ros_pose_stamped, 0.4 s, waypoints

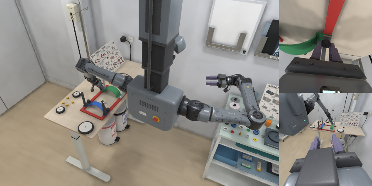R 396 -223 1304, -31 94 -14, 93 33 17, 44. L 265 713 940, 49 0 -87, -3 100 -2, 28. Base. Camera -876 -413 2228, 64 39 -66, 51 -86 -1
right_pose: {position: {x: 0.3964, y: -0.2231, z: 1.3044}, orientation: {x: -0.391, y: -0.648, z: -0.427, w: 0.495}}
right_gripper: {position: 0.0441}
left_pose: {position: {x: 0.2651, y: 0.7129, z: 0.9400}, orientation: {x: -0.015, y: 0.967, z: -0.006, w: 0.255}}
left_gripper: {position: 0.0280}
base: {forward: 0.0000, left: 0.0000, turn_left: 0.000}

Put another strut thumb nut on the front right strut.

right_pose: {position: {x: 0.3962, y: -0.2236, z: 1.3043}, orientation: {x: -0.390, y: -0.648, z: -0.427, w: 0.495}}
left_pose: {position: {x: 0.2657, y: 0.7126, z: 0.9376}, orientation: {x: 0.289, y: 0.923, z: -0.082, w: 0.239}}
left_gripper: {position: 0.0000}
base: {forward: 0.0001, left: 0.0000, turn_left: 0.000}
